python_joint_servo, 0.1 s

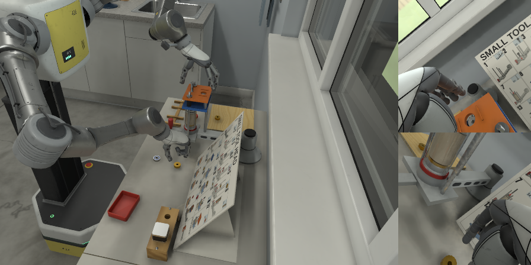R joints 52 57 -86 116 22 -46 66, 581 -154 58, 0 0 -100, 86 50 0, 28, tips 14 20 134, 16 82 135, 7 47 80, -11 44 71. L joints 115 39 -113 119 61 -60 116, 619 -11 306, 0 0 -100, -100 0 0, 104, tips 9 10 133, 25 -112 135, 6 -112 135, -12 -113 131. Torso joints 728. Base. Camera 779 -954 816, -12 78 -61, 98 19 5
right.servo_j([0.910, 1.003, -1.499, 2.024, 0.392, -0.798, 1.158])
right.gripper.move(0.028)
right.move_thumb(0.014, 0.020, 0.134)
right.move_index(0.016, 0.082, 0.135)
right.move_middle(0.007, 0.047, 0.080)
right.move_ring(-0.011, 0.044, 0.071)
left.servo_j([2.009, 0.678, -1.966, 2.077, 1.067, -1.044, 2.017])
left.gripper.move(0.104)
left.move_thumb(0.009, 0.010, 0.133)
left.move_index(0.025, -0.112, 0.135)
left.move_middle(0.006, -0.112, 0.135)
left.move_ring(-0.012, -0.113, 0.131)
torso.move(0.728)
base.move(0.000, 0.000, 0.000)

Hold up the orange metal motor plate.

right.move_thumb(0.013, 0.020, 0.134)
right.move_index(0.017, 0.082, 0.135)
right.move_middle(0.007, 0.047, 0.079)
left.servo_j([2.006, 0.683, -1.968, 2.078, 1.062, -1.042, 2.015])
left.move_middle(0.006, -0.112, 0.136)
